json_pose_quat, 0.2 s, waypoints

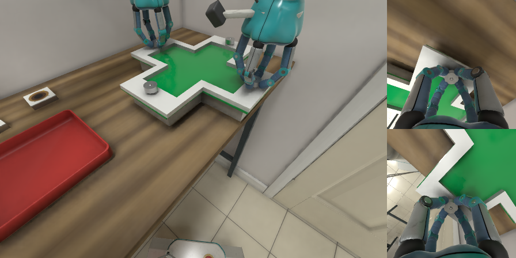R 438 -84 68, 0 0 -100, 84 -55 0, 19, tips 0 -17 122, 15 0 122, 0 16 122, -17 0 123. L 596 146 68, 0 0 -100, 77 64 -1, 20, tips 0 16 122, 16 0 122, 0 -17 122, -16 0 122. Base. Head 5 49. Camera 154 7 241, 65 6 -76, 9 -100 0
{"right": {"position": [0.438, -0.084, 0.068], "rotation": [0.002, -0.880, -0.476, -0.002], "gripper": 0.019, "thumb": [0.000, -0.017, 0.122], "index": [0.015, 0.000, 0.122], "middle": [0.000, 0.016, 0.122], "ring": [-0.017, 0.000, 0.123]}, "left": {"position": [0.596, 0.146, 0.068], "rotation": [0.002, -0.424, -0.906, 0.002], "gripper": 0.020, "thumb": [0.000, 0.016, 0.122], "index": [0.016, 0.000, 0.122], "middle": [0.000, -0.017, 0.122], "ring": [-0.016, 0.000, 0.122]}, "base": [0.000, 0.000, 0.000], "head": [0.093, 0.863]}

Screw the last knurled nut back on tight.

{"right": {"position": [0.438, -0.083, 0.069], "rotation": [0.005, -0.998, -0.068, -0.002], "gripper": 0.004, "thumb": [0.000, -0.006, 0.116], "index": [0.000, 0.000, 0.113], "middle": [0.000, 0.002, 0.114], "ring": [0.000, 0.000, 0.113]}, "left": {"position": [0.596, 0.146, 0.070], "rotation": [0.000, -0.762, -0.648, 0.001], "gripper": 0.005, "thumb": [0.000, 0.011, 0.119], "index": [0.004, 0.000, 0.117], "middle": [0.000, -0.006, 0.117], "ring": [-0.004, 0.000, 0.116]}, "base": [0.000, 0.000, 0.001]}
